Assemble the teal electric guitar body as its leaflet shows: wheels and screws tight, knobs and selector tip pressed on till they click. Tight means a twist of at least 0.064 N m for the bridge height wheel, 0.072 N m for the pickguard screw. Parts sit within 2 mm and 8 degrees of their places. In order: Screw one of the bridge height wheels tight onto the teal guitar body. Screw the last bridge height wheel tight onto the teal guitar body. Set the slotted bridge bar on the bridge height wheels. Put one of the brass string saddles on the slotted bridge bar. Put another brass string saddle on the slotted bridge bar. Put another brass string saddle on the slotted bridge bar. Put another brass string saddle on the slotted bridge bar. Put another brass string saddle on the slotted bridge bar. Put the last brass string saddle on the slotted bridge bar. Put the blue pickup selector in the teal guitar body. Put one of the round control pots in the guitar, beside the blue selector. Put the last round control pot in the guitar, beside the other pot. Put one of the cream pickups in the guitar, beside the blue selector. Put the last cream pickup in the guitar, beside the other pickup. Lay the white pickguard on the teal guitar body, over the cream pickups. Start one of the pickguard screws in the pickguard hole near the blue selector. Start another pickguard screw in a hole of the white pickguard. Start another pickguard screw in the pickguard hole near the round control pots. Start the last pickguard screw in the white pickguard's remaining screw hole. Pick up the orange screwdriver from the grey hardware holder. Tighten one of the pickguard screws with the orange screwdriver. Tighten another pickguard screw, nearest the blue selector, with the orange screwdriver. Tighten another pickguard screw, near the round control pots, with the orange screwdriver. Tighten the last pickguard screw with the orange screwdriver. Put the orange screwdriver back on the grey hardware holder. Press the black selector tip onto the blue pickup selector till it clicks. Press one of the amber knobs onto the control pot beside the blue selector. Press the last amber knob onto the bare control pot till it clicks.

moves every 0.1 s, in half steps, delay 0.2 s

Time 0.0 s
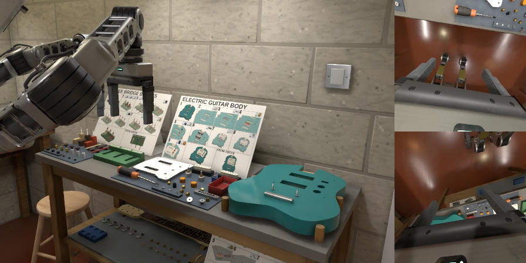C515 R460544444500600500423500564110e449518379 L412557521500600500577500436110e347517548

hold
R500494500 L500494500
R500482500e500482500 L500482500e500482500
R500466500e500464500 L500464500e500464500
R500454500e500454500 L500452500e500454500
R500448500e499452502 L500448500e501454498
R500450500e499452502 L500452500e501454498
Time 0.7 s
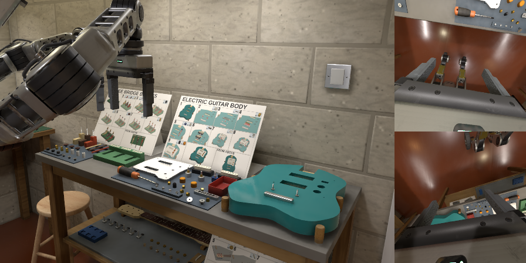C515 R460538444500600500423500564110e449514379 L412551521500600500577500436110e347513548

R500458500e500456500 L500458500e500456500
R500468500e503464497 L500468500e498462504
R500484500e503480497 L500484500e498478504
L500498500
hold
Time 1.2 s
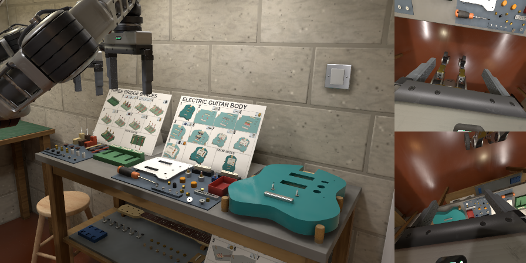C515 R460526444500600500423500564110e449501379 L412540521500600500577500436110e347501548

hold
hold
hold
B500500496
B500500486
B500500475
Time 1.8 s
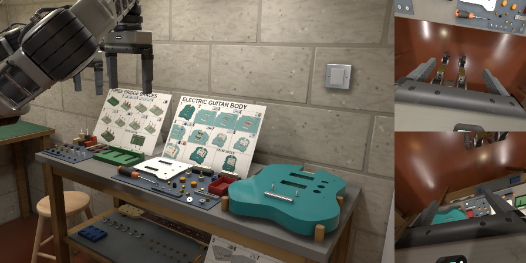C515 R460527444500600500424500564110e449501379 L412540521500600500577500436110e347500548

B500500464
R501500498 L501500498 B500500454
R499500497 B500500444
B500500437
L501498498 B500500431
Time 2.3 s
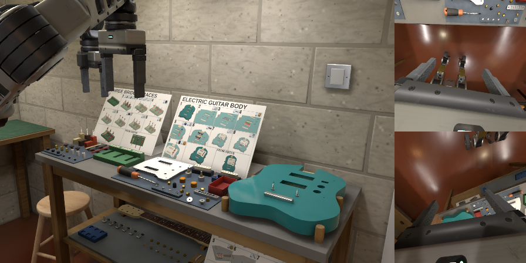C515 R459527429500600500432500574110e441501368 L421540512500600500568500426110e358500547

R501500498 B500500427
L501500498 B500500424
B500500423
B500500423
B500500426
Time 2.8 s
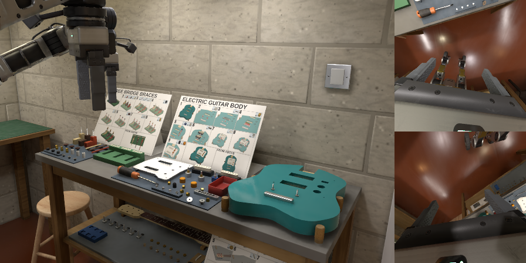C515 R450527398500600500455500589110e417501345 L436540488500600500545500411110e384500540

B500500430
B500500436
B500500443
L499500502 B500500451
R501500503 B500500461
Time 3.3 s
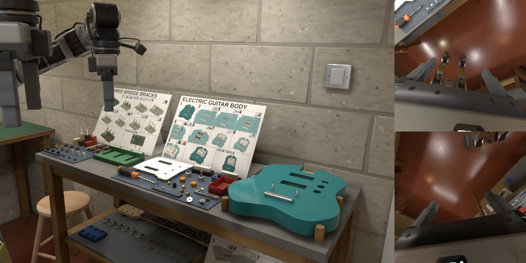C515 R434527372500600500480500598110e387501329 L444540462500600500520500402110e408500525

B500500472
L501500503 B500500483
R501500503
B507500499
B518500500
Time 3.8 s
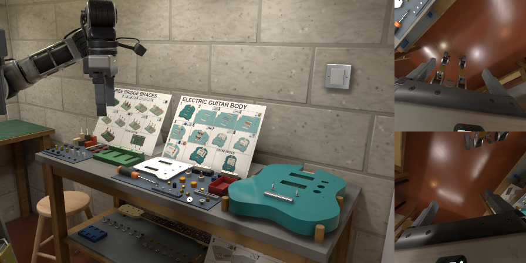C515 R425527362500600500492500600110e371501324 L445540451500600500508500400110e418500516

B530500500
R507502499 L506502501 B540500500
B549500500
B556500500
B561500500
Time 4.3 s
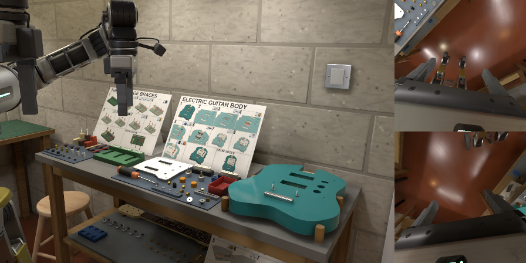C515 R439527364500600500492500600110e383501326 L459540452500600500509500400110e430500517

B564500500
B565500501
B563500501
B559500500
B553500500
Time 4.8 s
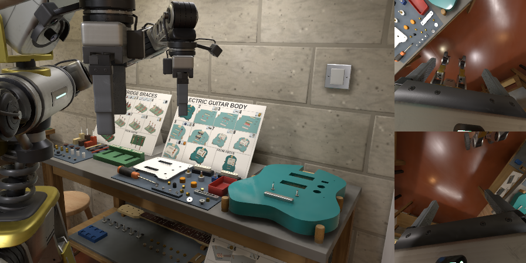C515 R474527367500600500491500600110e416501328 L494540455500600500509500400110e463500520

B545500500
B536500500
B525500500
B514500500
hold
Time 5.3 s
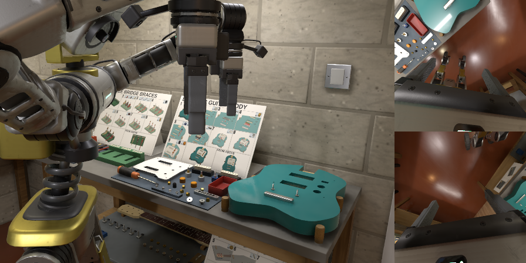C515 R499527369500600500491500600110e444501331 L519540457500600500509500400110e491500522

hold
B500500500
B503500500
B505500500
B505500500
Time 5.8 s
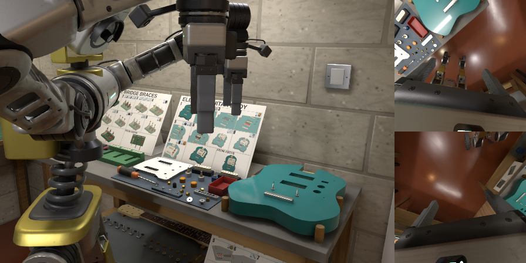C515 R501526369500600500491500600110e447501331 L521540457500600500509500400110e494500523

B505500500
B506500500
B507500500
B508500500
B509500500
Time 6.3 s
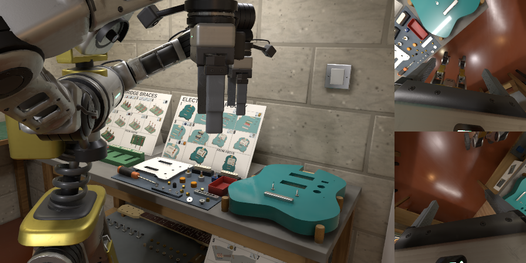C515 R504527369500600500491500600110e450501331 L524540458500600500509500400110e497500523

B509500500
B509500500
B509500500
B510500500
B510500500
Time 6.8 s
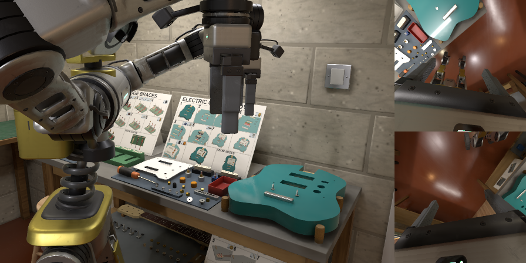C515 R509527370500600500491500600110e454501332 L529540458500600500509500400110e502500523

B511500500
B511500500
B511500500
B510500500
B510500500
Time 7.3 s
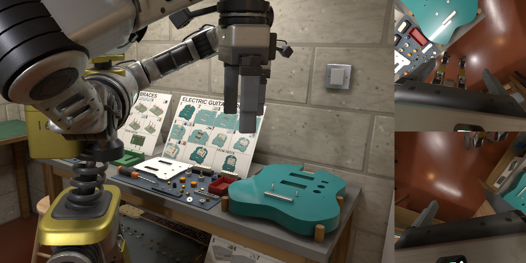C515 R515527370500600500491500600110e460501332 L535540459500600500509500400110e507500524

B510500501
B510500501
B510500500
B510500499
B509500500
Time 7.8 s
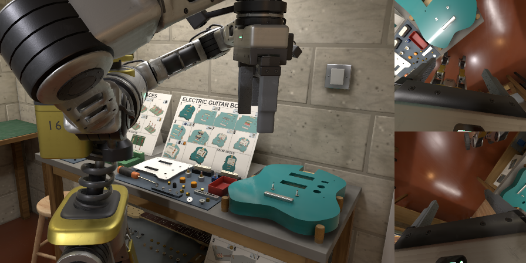C515 R520527371500600500491500600110e466501333 L540540459500600500509500400110e513500524

B508500500
B507500500
B507500500
B506500500
B505500500
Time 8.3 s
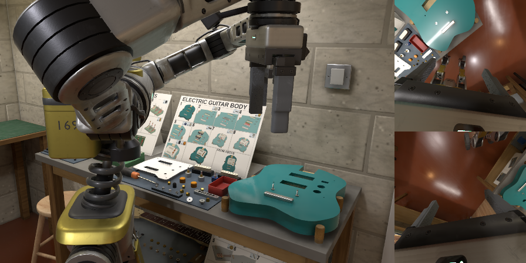C515 R525527371500600500491500600110e471501333 L545540460500600500509500400110e518500525

B504500500
B504500500
hold
hold
hold
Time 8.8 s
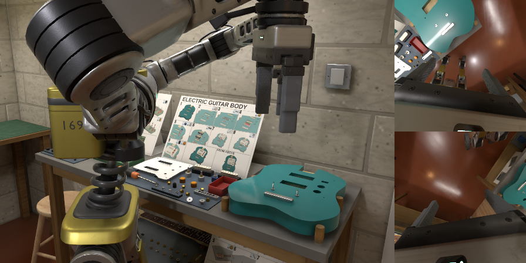C515 R527527371500600500491500600110e473501333 L547540460500600500509500400110e520500525

hold
hold
hold
hold
hold
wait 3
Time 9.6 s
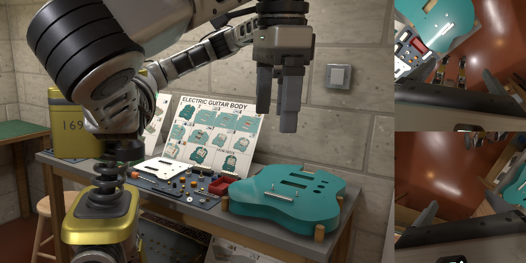C515 R527527371500600500491500600110e473501333 L547540460500600500509500400110e520500525

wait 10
B500500503
B500500510
B500500520
B500500529
R501500503 B500500537
L499500502 B500500544
B500500552
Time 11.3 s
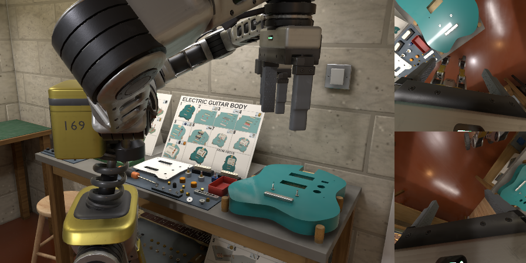C515 R532527376500600500486500599110e480501335 L547540465500600500514500401110e516500529

B500500558
B500500564
R502500501 B500500569
L499500502 B500500574
B500500577
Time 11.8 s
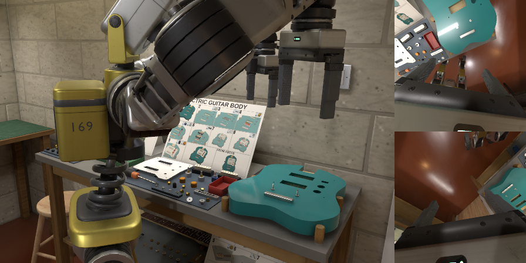C515 R546527395500600500466500594110e504501344 L542540486500600500534500406110e500500542

B500500579
L500500500 B500500580
B500500581
B500500581
B500500579
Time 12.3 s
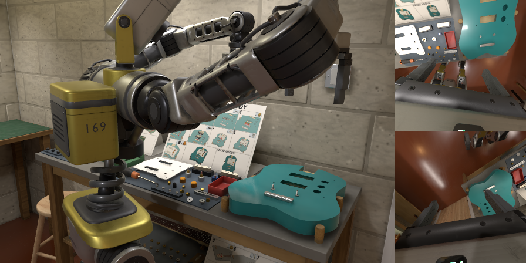C515 R560527427500600500440500580110e534500366 L529540513500600500560500420110e472500554

B500500576
B500500572
B500500568
B500500563
B500500557
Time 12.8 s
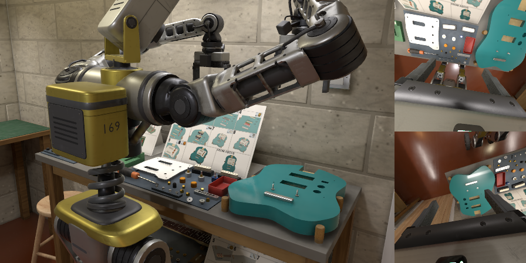C515 R563527462500600500419500559110e556500396 L509540534500600500581500441110e442500557

B500500550
B500500543
R501500498 L503500499 B500500535
B500500526
R501500498 B500500517
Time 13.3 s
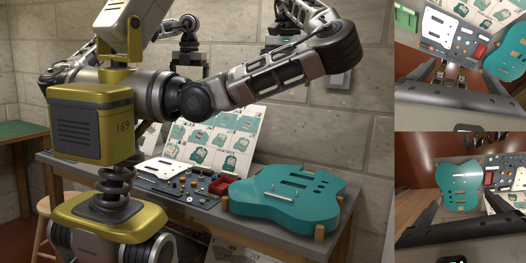C515 R559527486500600500409500541110e566500420 L491540546500600500591500459110e421500554

R501500498 L501500498 B500500509
hold
R501500498
hold
hold
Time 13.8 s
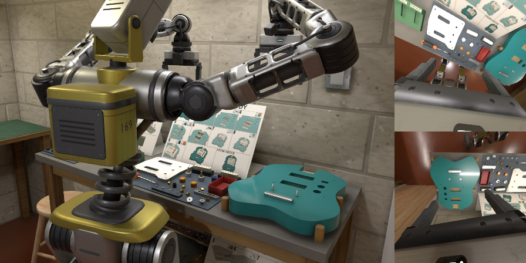C515 R557527492500600500406500535110e568501427 L486540548500600500594500465110e415500552

L493500501
L465502504
L430504508
L407506510
L398508511
